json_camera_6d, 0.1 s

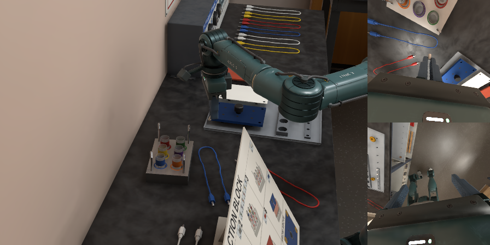R 771 -370 1702, -2 85 52, 94 -17 31, 110. L 82 -25 1485, 2 85 53, -13 -53 84, 7. Base. Camera 889, 2 -85 -52
{"right": {"position": [0.771, -0.370, 1.702], "rotation": [-0.351, -0.495, 0.795, 0.936, -0.170, 0.308], "gripper": 0.110}, "left": {"position": [0.082, -0.025, 1.485], "rotation": [-0.992, 0.088, -0.093, -0.125, -0.525, 0.842], "gripper": 0.007}, "base": [0.000, 0.000, 0.000]}

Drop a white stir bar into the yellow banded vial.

{"right": {"position": [0.771, -0.370, 1.701], "rotation": [-0.351, -0.495, 0.795, 0.936, -0.170, 0.308], "gripper": 0.110}, "left": {"position": [0.022, -0.011, 1.462], "rotation": [-0.988, 0.000, -0.156, -0.134, -0.518, 0.845], "gripper": 0.007}, "base": [0.000, 0.000, 0.000]}
